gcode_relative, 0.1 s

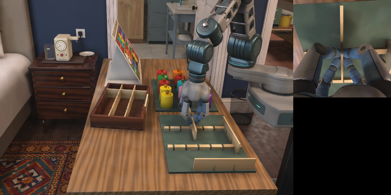R 458 176 50, 0 0 -100, -68 73 0, 7, tips 0 -14 154, 13 0 154, 0 13 154, -13 0 155. Base. Camera 684 1111 585, -5 -90 -43, -100 4 2

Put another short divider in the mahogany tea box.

G91 G1 X-0.1 Y0.0 Z5.7 A0.0 B0.0 C0.0 S0.0
